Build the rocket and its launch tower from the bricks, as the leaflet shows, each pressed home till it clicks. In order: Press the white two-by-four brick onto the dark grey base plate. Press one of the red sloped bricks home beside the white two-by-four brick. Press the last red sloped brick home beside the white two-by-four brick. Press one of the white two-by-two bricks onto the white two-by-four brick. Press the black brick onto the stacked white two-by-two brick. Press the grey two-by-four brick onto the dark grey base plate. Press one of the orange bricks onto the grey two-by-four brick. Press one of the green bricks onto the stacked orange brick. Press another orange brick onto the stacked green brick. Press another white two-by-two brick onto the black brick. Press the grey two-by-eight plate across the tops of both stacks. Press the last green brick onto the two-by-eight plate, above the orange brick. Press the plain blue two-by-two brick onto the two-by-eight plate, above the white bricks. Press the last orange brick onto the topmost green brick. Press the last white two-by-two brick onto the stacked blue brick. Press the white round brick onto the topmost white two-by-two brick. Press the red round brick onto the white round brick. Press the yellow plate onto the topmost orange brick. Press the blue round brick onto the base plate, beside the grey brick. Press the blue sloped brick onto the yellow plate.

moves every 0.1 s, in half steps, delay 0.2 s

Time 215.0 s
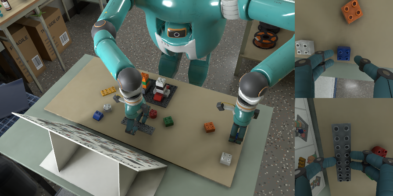C548 R471681376500600500545500589025t500477629i512519630m488519631e441627446 L556683365500600500539500592043t500531645i512470647m488471647e613609411

R510480549
R510482547
R512482545e471490512
R512480545
R510478545
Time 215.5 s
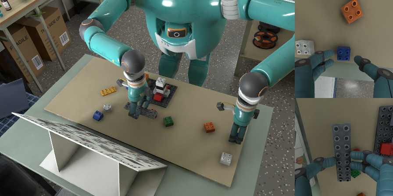C548 R474675391500600500545500589025t500477629i512519630m488519631e429627450 L556683365500600500539500592043t500531645i512470647m488471647e613609411

R512478545502498498500
R512482547
R512484547
R510488547
R510494549502500500500
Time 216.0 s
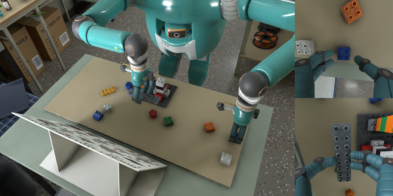C548 R477670403501600500544500590025t500477629i512519630m488519631e422625453 L556683365500600500539500592043t500531645i512470647m488471647e614610411

R512498551
R514498551e487494510
R514498551e485482510
R514498549e485474510
R512500545
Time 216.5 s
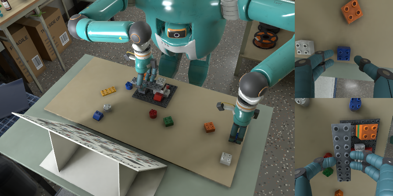C548 R480668417501600500544499590025t500477629i512519630m488519631e418624456 L556683365500600500539500592043t500531645i512470647m488471647e613609411

R511502539
R510510529
R506512517
R503510508
hold
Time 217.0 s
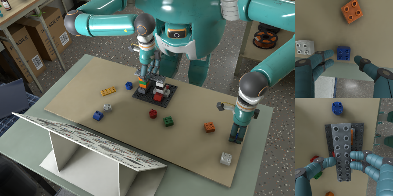C548 R483669428501600500544499590025t500477629i512519630m488519631e415622458 L556683365500600500539500592043t500531645i512470647m488471647e614610411

hold
hold
R498502500
R496504502500500498500
hold
R500502500
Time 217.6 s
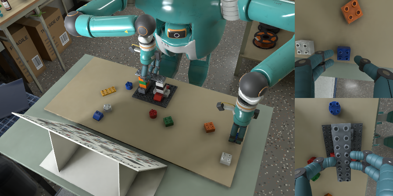C548 R483670429501600501544499590025t500477629i512519630m488519631e415623458 L556683365500600500539500592043t500531645i512470647m488471647e614610411

R500504500
R500504500
R500502500
hold
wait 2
R500502500t500503499i500498500
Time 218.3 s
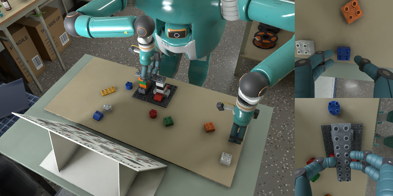C548 R483671430502600500544499590025t500477629i512519630m488519631e414623459 L556683365500600500539500592043t500531645i512470647m488471647e614610411

Rt500501500i500499500m500499500
Rt500499500i500501500m500501500
Rt500497500i500503500m500502500
Rm500503500
Rt500499500m500502500
Rt500499500i500504500m500505500
R500498500t500494500i500508500m500509500
R500494500t500498500i500504500m500504500
R500484500t500495500i500506500m500506500
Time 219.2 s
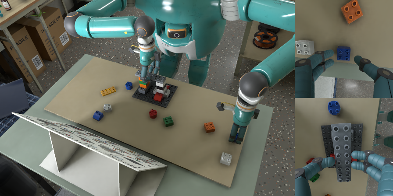C548 R483671430502600501544499590032t500474629i512523630m488523631e414624459 L556683365500600500539500592043t500531645i512470647m488471647e614610411

R500474500i500504500
R504468498500500502500
R507466493499502504500
R507478495
hold
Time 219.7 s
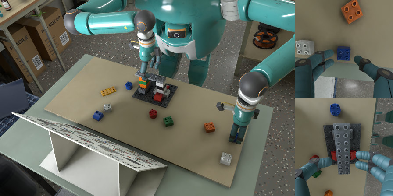C548 R484665429501600500545499590045t500468629i512530631m488530631e415621458 L556683365500600500539500592043t500531645i512470647m488471647e614610411

hold
hold
Rt500498502i500502502m500502502
Rt500490510i500511510m500511510
Rt500476516i500526516m500527515
Rt500463514i500532514m500532514
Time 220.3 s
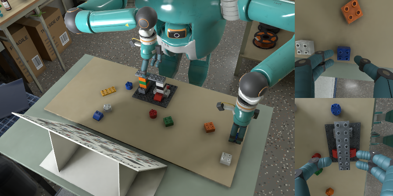C548 R484663429500600500545500589046t500468630i512531631m488531631e416619457 L556683365500600500539500592043t500531645i512470647m488471647e614610411

Rt500472507i500527507m500528507
Rt500482501m500515502
Rt500491498i500510499m500510499
Rt500495499m500505499
hold
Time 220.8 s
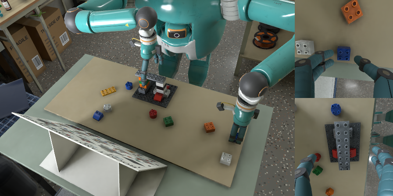C548 R484663429500600500545500589124t500429646i512569647m488570648e416619457 L556683365500600500539500592043t500531645i512470647m488471647e614610411

hold
Rt500509500i500491500m500492500
Rt500507501i500497501m500498501
R500500498t500512504i500491503m500491503
Rt500502499i500496499m500497499
R500500500i500497499m500498499
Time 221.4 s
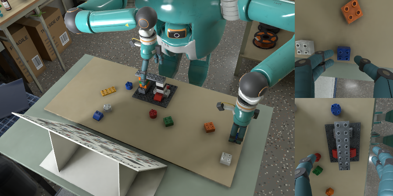C548 R484663429500600500545500589120t500432646i512568647m488569647e416619457 L556683365500600500539500592043t500531645i512470647m488471647e614610411

Ri500500498m500501498
Rt500501499i500499499m500498499
Rt500509502i500492501m500492501
Rt500502500i500498500m500498500
Rt500506501i500495501m500496501
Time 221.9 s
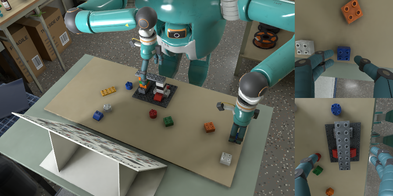C548 R484663429500600500545500589114t500434645i512565647m488566647e416619457 L556683365500600500539500592043t500531645i512470647m488471647e614610411

Rt500512501i500491501m500491501
Rt500503499i500497499m500495499
Rt500502499i500498499m500493499
Rt500497499i500498499m500499499
Rt500500499m500498499
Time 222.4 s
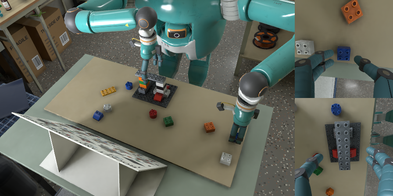C548 R484663429500600500545500589092t500446647i512555648m488556648e416619457 L556683365500600500539500592043t500531645i512470647m488471647e614610411

Rt500502500i500497500
Rt500507500i500494500m500494500
Rt500516500i500487500m500487500
Rt500505500i500494500m500495500
Rt500506499i500495500m500495500
Rt500497500i500497500m500497500
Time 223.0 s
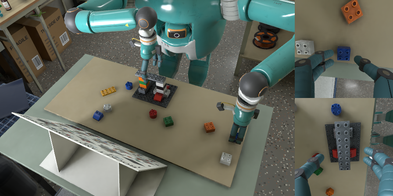C548 R484663429500600500545500589081t500451646i512549647m488548647e416619457 L556683365500600500539500592043t500531645i512470647m488471647e614610411

Rt500509499i500489499m500488499
Rt500501500i500498500m500498500
Rt500502500i500498500m500498500
Rt500510499i500491499m500491499
Rt500503500i500496500m500496500
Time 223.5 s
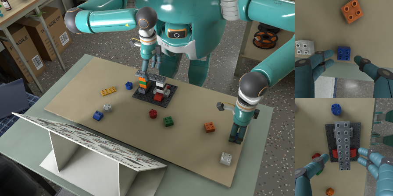C548 R484663429500600500545500589064t500458645i512539646m488539646e416619457 L556683365500600500539500592043t500531645i512470647m488471647e614610411

Rt500505500i500495500m500495500
Rt500502500
Rt500513498i500491499m500491499
Rt500503500i500498500m500498500
Rt500505500i500495500m500495500
Rt500497501i500502501m500502501
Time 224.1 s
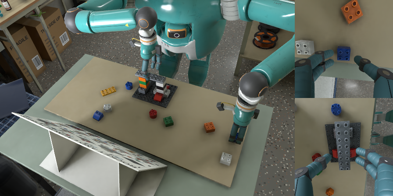C548 R484663429500600500545500589052t500464645i512533646m488533646e416619457 L556683365500600500539500592043t500531645i512470647m488471647e614610411

Rt500504501i500496501m500496501
Rt500504500i500496500m500496500
Rt500505500i500495500m500495500
Rt500505500i500495500m500495500
Rt500505500i500495500m500495500
Rt500504499i500497499m500497499
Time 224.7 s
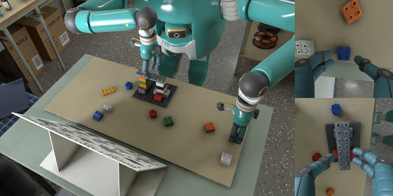C548 R484663429500600500545500589036t500473645i512526647m488526647e416619457 L556683365500600500539500592043t500531645i512470647m488471647e614610411

Rt500510497i500492498m500492498
Rt500503500i500498500m500498500
Rt500507498i500494499m500494499
R500504500t500501502i500496501m500496501
R500506500t500502501i500497501m500497501
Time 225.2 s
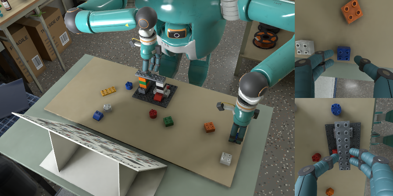C548 R484663429500600500545500589020t500482644i512519645m488518645e416619457 L556683365500600500539500592043t500531645i512470647m488471647e614610411

R500508500t500501502i500497501m500497501
R500506500t500504500i500496500m500496500
R500504502t500505500i500495500m500495500
Rt500502499i500498499m500498499
R500500500t500509497i500493498m500493498
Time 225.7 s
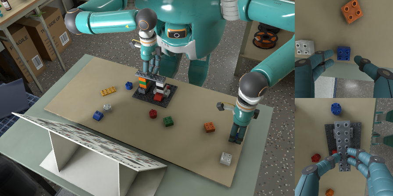C548 R484665429500600500545500589013t500485645i512515647m488514647e416620457 L556683365500600500539500592043t500531645i512470647m488471647e614610411

Rt500502499i500498499m500498499
R500502500t500507497i500494498m500494498
R500508500t500497502i500501501m500501501
R498514500t500501500i500499500m500499500
R498514500t500505498i500496499m500496499
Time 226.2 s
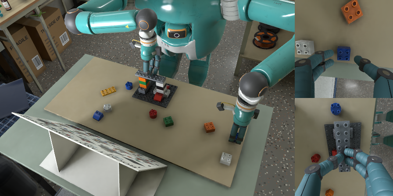C548 R484665429500600500545500589000t500491644i512509645m488509645e416620457 L556683365500600500539500592043t500531645i512470647m488471647e614610411

R498520500t500503499i500498500m500498500
R498522498
R498520496t500494503i500505503m500505503
R496520497t500492504i500506504m500506504
R496522497t500491504i500507504m500507504
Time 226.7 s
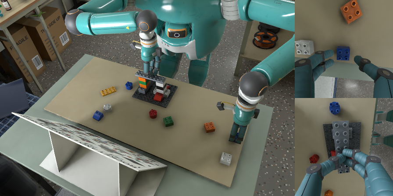C548 R485667429501600500545500589000t500496642i512505644m488505644e416621457 L556683366500600500539500592043t500531645i512470647m488471647e614610411

R496524497t500490505i500508505m500508505
Rt500489505i500509505m500510505
R498524496t500488505i500510505m500511505
Rt500487505i500512506m500512505
Rt500486505i500513506m500513505
Rt500484506i500514507m500514506
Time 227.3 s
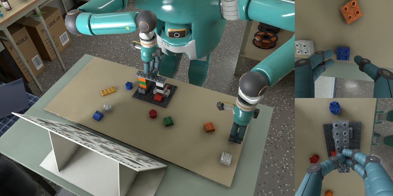C548 R485667429501600499545500589000t500494643i512505644m488505644e416621457 L556683366500600500539500592043t500531645i512470647m488471647e613610411

Rt500483506i500515507m500515506
Rt500482506i500516507m500517506
Rt500481506i500517507m500517506
Rt500480507i500518508m500518507
R498522496t500479507i500519508m500519507
R498518498t500478507i500521507m500519507
R500516500t500481505m500517505
R500512504t500504499i500519505
R501506506t500513496m500514504
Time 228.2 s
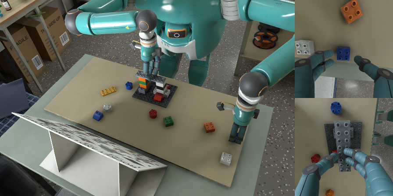C548 R484666428500600499545501589017t500476650i512509647m488511647e416621457 L556683365500600500539500592043t500531645i512470647m488471647e614610411

R500500504t500515496m500512504
R500496502t500509497i500510502m500507502
R500490502i500504500m500501500
R500488500i500494498m500492497
Ri500487496m500488496
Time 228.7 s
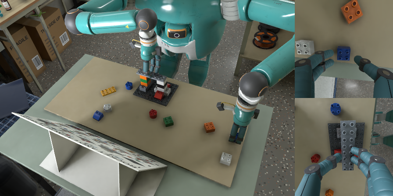C548 R484665429500600500545500589019t500487646i512524651m488523651e416620457 L556683365500600500539500592043t500531645i512470647m488471647e614610411

Ri500487496m500489496
hold
R500500500
R501498492
R505498479500504500500
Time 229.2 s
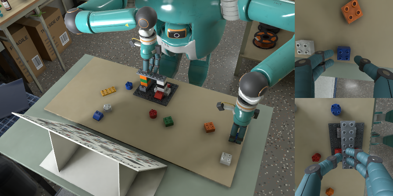C548 R484663429500600500545500589006t500489646i512512647m488511647e416619457 L556683365500600500539500592043t500531645i512470647m488471647e614610411

R510500465500512500500t500497500i500503500m500503500
R512500454500520500500
R516502450500526500500t500492500i500508500m500508500
R518504447500530500500i500506500m500506500
R517504445500532500500t500493500i500507500m500507500
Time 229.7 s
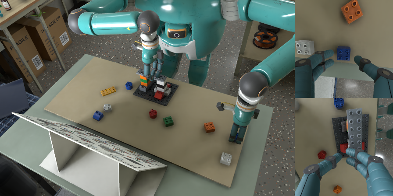C548 R487663420500600500555500584010t500486646i512513647m488513647e420619455 L556683365500600500539500592043t500531645i512470647m488471647e614610411

R517504445498532500500t500493500i500507500m500507500
R518510447498530500500t500493500i500507500m500507500
R518518449500530500500t500492500i500508500m500508500
R518526451500532500500i500506500m500506500
R518534451498532500500t500495500i500506500m500506500
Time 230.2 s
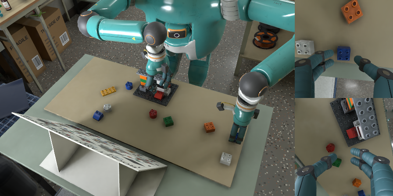C548 R491665406500600501577500564031t500475646i512523647m488523647e431619449 L556683365500600500539500592043t500531645i512470647m488471647e614610411

R516536454498530500500e539508487
R517534456498530500500
R515534456498526500500
R513542460500518500500
R510540469500510500500
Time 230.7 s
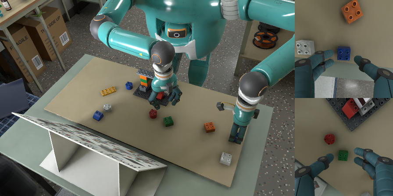C548 R496674393500600500592500539044t500469646i512530647m488530647e442621445 L556683365500600500539500592043t500531645i512470647m488471647e613609411

R506538481498504500500
R503526492
R502512498
hold
hold
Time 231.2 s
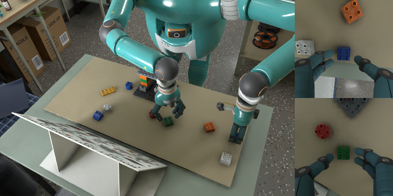C548 R498683387500600500595500532044t500469646i512530647m488530647e450627444 L556683365500600500539500592043t500531645i512470647m488471647e613609411

hold
R500502500500502500500
R500506500t500502500i500499500m500499500
R500514500500504500500t500501500
R500518500500506500500
R500518498500506500500i500499500m500499500
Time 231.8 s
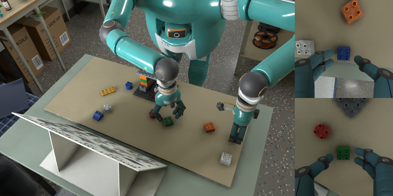C548 R498684387500600500595500532044t500469646i512530647m488530647e450627444 L556683365500600500539500592043t500531645i512470647m488471647e613609411

R500516498500506500500i500499500m500499500
R500514498
R500510498500502500500
hold
hold
